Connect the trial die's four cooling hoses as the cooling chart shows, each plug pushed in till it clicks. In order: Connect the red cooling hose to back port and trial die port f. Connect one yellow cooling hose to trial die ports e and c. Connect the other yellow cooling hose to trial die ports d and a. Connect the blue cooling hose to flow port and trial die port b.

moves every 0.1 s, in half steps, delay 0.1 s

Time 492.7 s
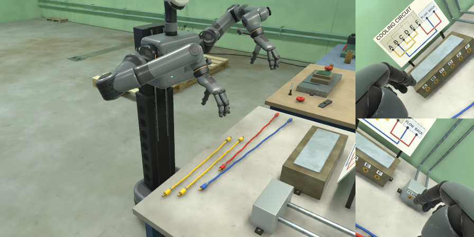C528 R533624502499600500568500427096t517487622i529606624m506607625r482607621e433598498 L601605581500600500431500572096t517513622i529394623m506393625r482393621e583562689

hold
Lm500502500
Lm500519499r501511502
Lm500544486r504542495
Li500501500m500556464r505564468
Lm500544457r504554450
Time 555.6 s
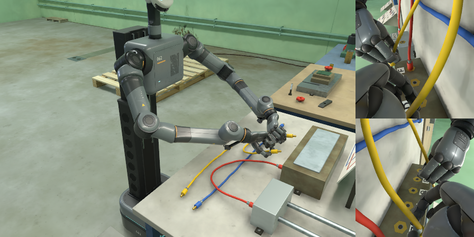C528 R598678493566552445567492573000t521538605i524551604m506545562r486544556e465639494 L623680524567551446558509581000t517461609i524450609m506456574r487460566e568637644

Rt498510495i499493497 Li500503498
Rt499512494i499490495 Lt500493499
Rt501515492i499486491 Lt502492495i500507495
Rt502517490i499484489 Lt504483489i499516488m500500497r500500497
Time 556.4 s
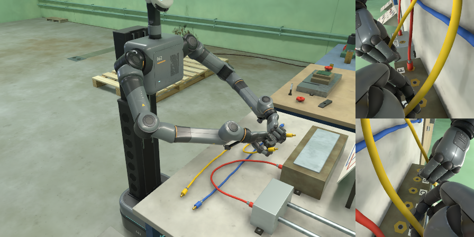C528 R598678493566552445567492573000t517539608i524551609m506544574r487540565e465639494 L623680525567551446558509581000t514451603i523461601m506455572r487460563e568637645

Rt500502498m500500497r500500497 Lt508483489i499509493m500500497r500500497
Lr500500497
Rm500500497r500500497 Lm500500497
Rm500500497 Lt508483489i499510491m500500497r500499497
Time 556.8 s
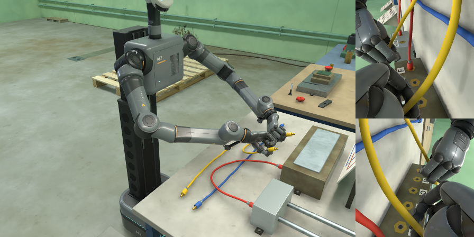C528 R598678493566552445567492573000t517539607i524550609m506544572r487540563e465639494 L623680525567551446558509581000t514450603i523462601m506453570r487460560e568637645

Rr500501499
Li499510490m500500497
Lt508483488r500499499
Lr500499499
Lt508483488r500499499
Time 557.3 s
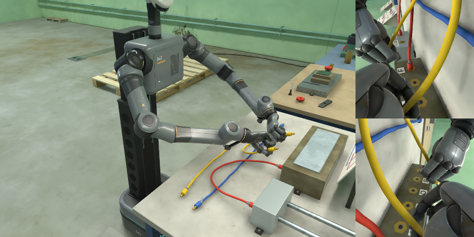C528 R598678493566552445567492573000t517539607i524550609m506544569r487541562e465639494 L623680525567551446558509581000t514449603i523462602m506452568r486458557e568637644

Rt501503499i500498499
hold
hold
Rt500502499
Rr500500499
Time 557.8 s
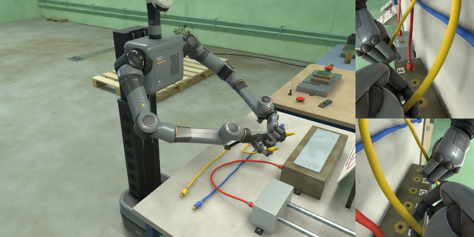C528 R598678493566552445567492573000t517539607i524550609m506544569r487541562e465639494 L623680524567551446558509581000t514449603i523462602m506452568r486458556e568637644

hold
hold
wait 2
L505504497503500505500
L513508493507498508500
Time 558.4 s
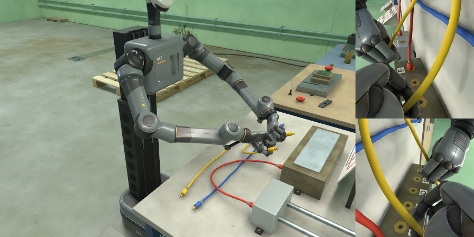C528 R598678493566552445567492573000t517539607i524550609m506544569r487541561e465639494 L623680524567552447558509581000t514449603i523462602m506452568r486458556e568636644

L517510491508498509500
L509508495
hold
hold
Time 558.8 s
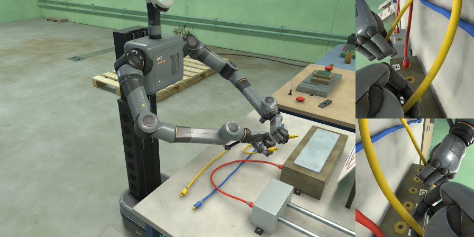C528 R598678493566552445567492573000t517539607i524550609m506544569r487541561e465639494 L626682523564557449557508582000t514449603i523462602m506452568r486458556e571633641

hold
L500500500
hold
hold
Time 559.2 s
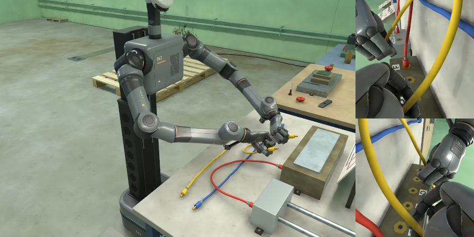C528 R598678493566552445567492573000t517539607i524550609m506544569r487541561e465639494 L626682523564557449557508582000t514449603i523462602m506452568r486458556e571633641

hold
Ri500499499
hold
hold
hold
hold
hold
Ri500498499
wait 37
R494500501500504500500 L502496514498494499500
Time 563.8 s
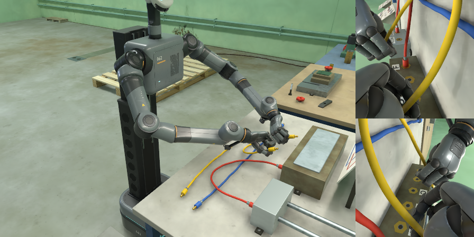C528 R598678493566552445567492573000t517539607i524551608m506544569r487541561e465639494 L626682523564557449557508582000t514449603i523462602m506452568r486458556e571633641

R488500503500508500500 L505492535497488498500
R479498507500516500500 L510486561497480495500
R475496509501522498500 L513482580497474495500
R469500511501524498500 L518486591495468496500
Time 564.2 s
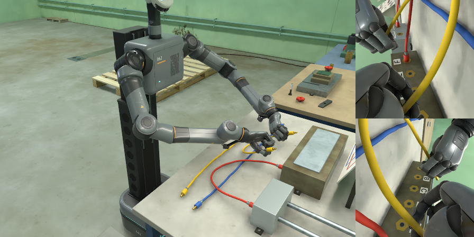C528 R595678494561552440574491567000t517539607i524551608m506544569r487541561e461645498 L628680533571555456547508588000t514449603i523462602m506452568r486458556e569632653

R467504510500526500500 L522494591497464498500
R467508512502528501500 L523502590498464499500
R466510517502530501500 L524506588500464500500
R467510520500530500500 L520512587500462503500
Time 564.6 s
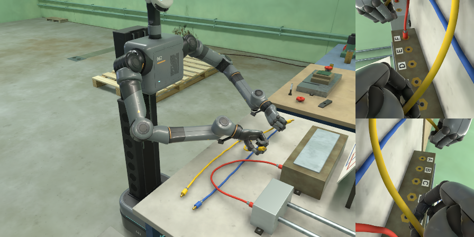C528 R587679496548553430585491551000t517539607i524551608m506544569r487541561e457653507 L633679554581553475523510597000t514449603i523462602m506452568r486458556e565629666

R469510524500528500500 L516512586500462503500
R469508526502528501500 L514512585502464501500
R470510532502528501500 L512510581502464501500e489482530
R471512536502528501500 L509512579500462503500e490484525
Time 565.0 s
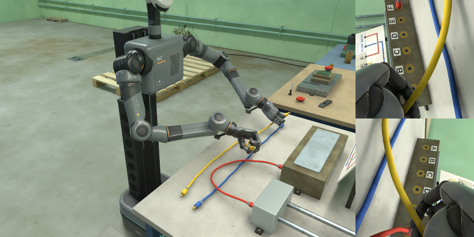C528 R579682501531554422594491531000t517539607i524551608m506544569r487541561e455659517 L637682574583555499495510599000t514449603i523462602m506452568r486458556e562625675

R473512537502528501500 L506512576500462503500
R473510540502530501500e514510534 L502512575502462501500
R475510544502530501500e521502519 L501510572502462501500
R478514547500528500500e530498511 L498514570502464501500
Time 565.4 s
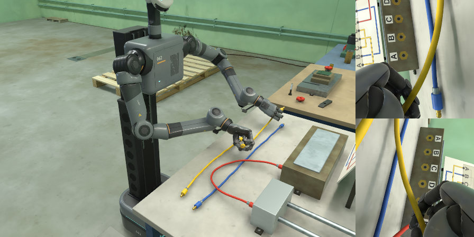C528 R572684509513555418599492510000t517539607i524551608m506544569r487541561e458662525 L638685591579557522467510594000t514449603i523462602m506452568r486458556e559624679

R481518546502526501500e529498521 L498518567502464501500
R484520543502526501500t502511494i499490494r500500501e527502537 L496520560502466501500
R486522540502522501500t503515492i499487491 L496524553500470503500t508484489i499510491
R490526528500516503500t502506498i500496498m500500501r500500502 L497528536500480503500t505495499i500500501m500502500r500501502
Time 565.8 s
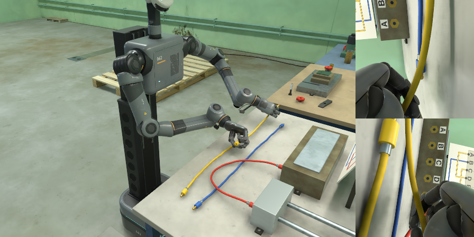C528 R568689519497556417599492490000t517540607i524549608m506544569r487541561e463662532 L637689606570558542444509582000t514449603i523462602m506452568r486458556e556626681

R495526516t501488506i502517507m500499503r500499504 L498526519502488501500t500518510i502475513m500504504r500501505
R498522506500504500500t499469509i503532509m500500505r500499505 L499520507t499537512i504458514m500502504r500500507
R500514500t500469508i503533508m500500506 L500512500t502542510i503461512m500501504r500500507
R500506500t500473504 L498506499t505539504i503470505m500501505r500501505
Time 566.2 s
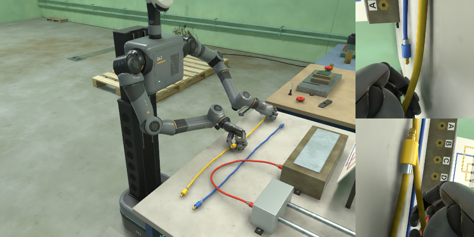C528 R566694522491556418598493484016t517524614i526570616m506544572r487540566e465662535 L637694611566558547437508578008t513469614i525436614m506455571r487458562e555628680

Rt501488500m500500502 L497506500500500500500t506526499i502483502r500502504
Rt500497500 Lt503509499i501487501r500501502
Rt500502500 L503508500t500497500i501489501m500501500
Lt499491501
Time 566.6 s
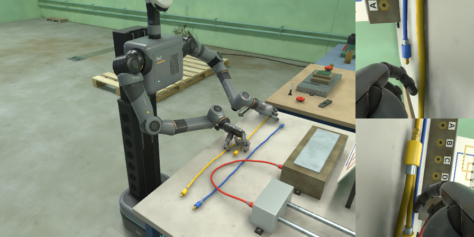C528 R566694523491556418598492484041t517507616i527584617m506544575r487540567e465662535 L636693611566558547437509577047t518500615i527417616m506456575r487460566e555629680

Li501493501
hold
Li500496501
hold
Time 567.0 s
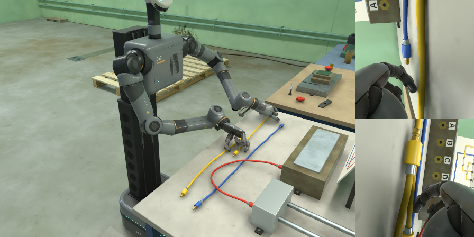C528 R566694523491556418598492484039t518509616i527584617m506544575r487540567e465662535 L636693610567558547437509577040t517491616i527414617m506456575r487460567e555629680

Li500497501
Li500498501
Li500498500
Li500499500
hold
R503500500
R504500498 L501508498i500500501
R508500499 L504506495
R511496499 L506502492
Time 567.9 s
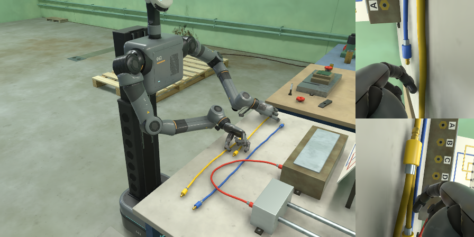C528 R567694522491556418598492484039t518509616i527584617m506544575r487540567e465662535 L637693610567558547437509577039t517491616i527416617m506456575r487460567e555629680

R511486499 L507494491i500499500
R510478497t500502496i500497496 L506482492t500498496i500502496
R504474498t500508492i500492492 L505472497t500492492i500509492
R500472497500498500500t500511492i499488492 L503470500t500488492i499513492
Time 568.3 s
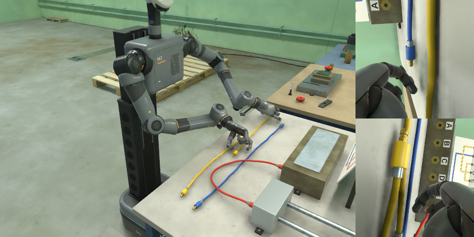C528 R569690522491556418598493484034t518511613i527580614m506544575r487540567e467661535 L638690609566558547437508578035t518488612i527419614m506456575r487460567e556628679

R497476495t500511495i499489495 L502476501t500489495i499512495
R498484493500498500500t500501500i500500499m500500499 L504484501500502500500t500499500i500501499
R498490493t500511497i499490496m500500497r500500498 L506490502t500489497i499510496m500500498r500500498
R498492493500498500500t500503500i500498500m500500499r500500501 L506492502500502500500t500498500i500502500m500499500r500500501e508484503
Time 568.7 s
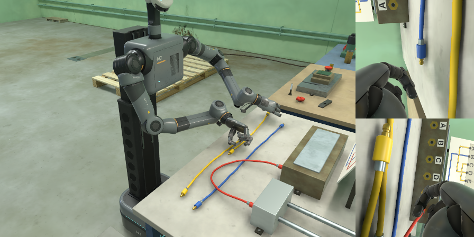C528 R569686521492556418599493486021t518520608i526572609m506544574r487540566e466661533 L639686609566558547438508578021t517480608i526428609m506457574r487460566e557625681

R498492493m500500501r500500501 L504490501m500500501r500500501e506486502
R498490493500498500500t500501499i500497500m500500501r500500501 L503490502500502500500t500499500i500503500m500500501r500500501
R498492493t501510496i499488495m500500498r500500497 L505492504t501490497i499512496m500500497r500500497
R498494493t500499500i500499500m500501500r500500499 L506492502500502500500t500500499i500501500m500500499r500500499
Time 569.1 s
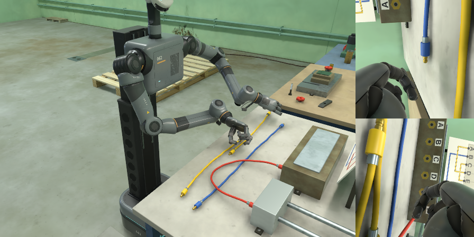C528 R568684519494556418599493487011t518527606i526564607m506544574r487540566e465661532 L640684610567558546439508579011t518474607i526436607m506456574r487460566e558623681

R499494494500498500500i500505502m500500501 L504494501t500503501i501495502m500500501r500500501
R500496497r500500502 L502496501r500500502
hold
Li500499500
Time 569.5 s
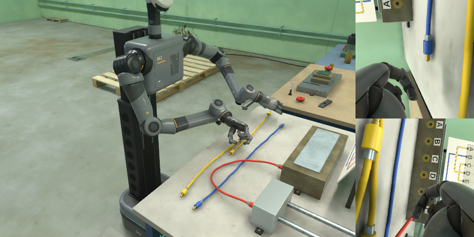C528 R568683519494556418599493488017t517523607i526569609m506544575r487540567e464661531 L641683610567558545440508579016t518476608i526431609m506456575r487460567e558622682

hold
hold
R495502503500504500500 L494500508501496498500
R487504507500510500500 L486500517501492498500
R477506513500518500500 L476500530501486498500
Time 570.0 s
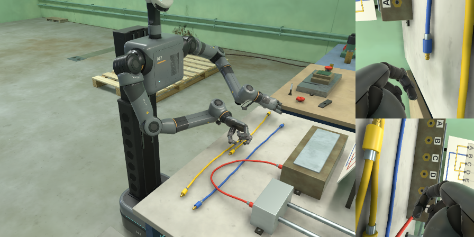C528 R567684519491556418599493484017t517523607i526569609m506544575r487540567e464662533 L639683612566558548437508578016t518476608i526431609m506456575r487460567e557622682

R473506514498522499500 L471500536501482498500
R476506514500518500500 L475502531500484500500
R483506509499512502500 L483502522502488501500
L491500511503492500500
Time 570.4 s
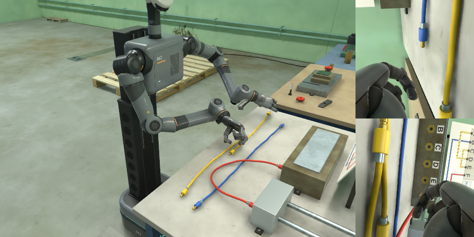C528 R561685522481556419596493472017t517523607i526569609m506544575r487540567e465662537 L634684619561557555429508570016t518476608i526431609m506456575r487460567e555622685

R497500500500502500500
R500500500 L500500500500500500500
hold
L500500500
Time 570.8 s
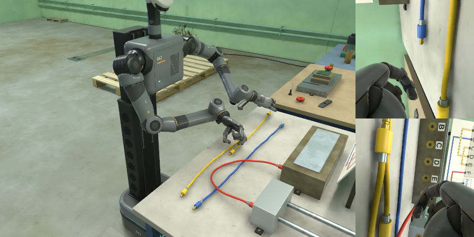C528 R561685522480556420595493471017t517523607i526569609m506544575r487540567e465662538 L634684619560557556428508569016t518476608i526431609m506456575r487460567e555622685

R500502500 L500502500
R500510497 L500510500
R500520497 L500520500
R500530497 L502530501
R498536499t500503500i500497500 L500536500499498502500t500497500i500503500
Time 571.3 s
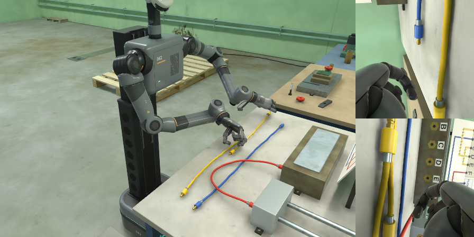C528 R561688522480556420595493471017t517523607i526569609m506544575r487540567e465662538 L634687619560557556428508569016t518476608i526431609m506456575r487460567e554624684

R500536500t500505500i500495500 L500536500t500495500i500505500
R500530500 L500530500e502512491
R500522500i500495500 L500520500i500505500
R500516500i500495500 L498514499t500498500i500505500
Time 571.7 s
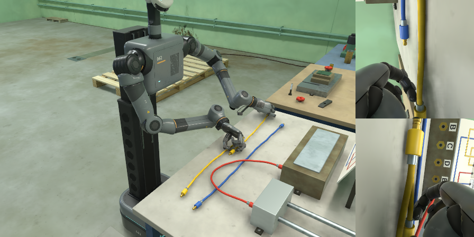C528 R561696522480556419595493471010t518527608i526565609m506544575r487540567e465663538 L634694619559558556427507568010t518472608i526435609m506456575r487460567e554628682

R500508500t500501500i500495500 L498508499i500505500
Rt501503500i499495500 L499508502t500498500i500505500
Rt501499500i500499500 Lt500497500i500505500
Rt502505498i500495497m500500498r500500498 Lt500499500i500505500
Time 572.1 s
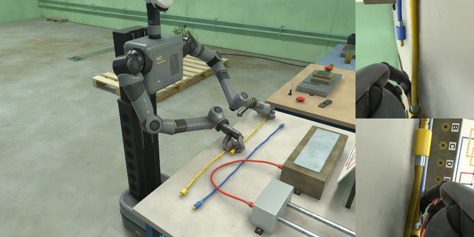C528 R561697522480556420595492471007t516528608i525560609m506544575r487540567e465662538 L634695619559558556428508569006t518470608i525440609m506456575r487460567e554628681

Rt502511496i499490495m500500497r500500497 Lt500497498i500504498m500500499r500500499
Rt503514495i499488494 L499508504t501492495i499508495m500500497r500500497
Rm500500497r500500497 Lt502487494i499511493
Rt504513495i499488494m500500497r500500497 Lm500500497r500500497
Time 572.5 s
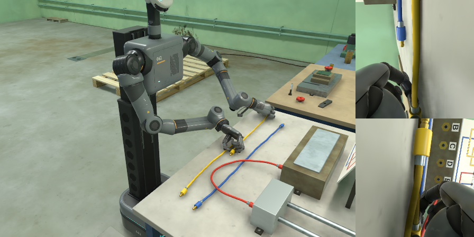C528 R561697522480556420595492471005t515529607i525559608m506544572r487540564e465663538 L634695619559558556428508569005t517470608i525441608m506456573r487460565e554628681

Rt504514494m500500497 Lt503486494i499512494m500500497r500500497
Rm500500497r500500497 Lm500500497r500500497
Ri499487493m500500497r500500497 Lm500500497r500500497
L500506503m500500497r500500497
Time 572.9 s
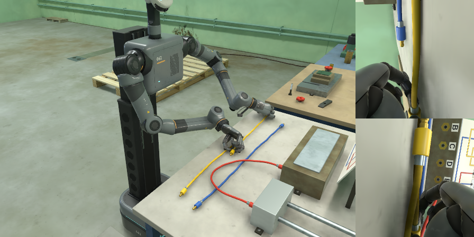C528 R561697522480556420595492471005t515530608i525558609m506544569r487540561e465663538 L634695619559558556428508568005t516470608i525441609m506456570r487460562e554628681

R501500498499500502500t504514494m500500497r500501497 L499502502503500500500
R501492498496498502500 L498494499504502498500m500500497r500499497
R505484497493494502500 L499486492507506495500
R509478492493492502500t503510496i499490495m500501498r500501499 L501478480505512494500t504488495i499511494m500500497
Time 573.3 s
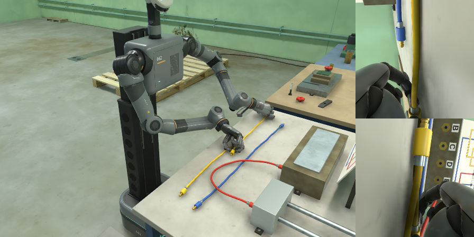C528 R562695522481554418596493472004t516530608i525558609m506544565r487541557e465662538 L634694618561556556428508569005t516470608i525442609m506456566r487459558e554628682

R515478481493486502500t502507498i499493497m500501498e499494469 L504478462505520494500t504492497i500507497r500499499
R522482472494478501500t502507497r500501499 L507482449504526495500t504494497i500506497m500499498
R529486467497474500500 L509488441502532497500t503494497r500499499
R530488465498472499500t502508497i499493496 L510490436501536498500
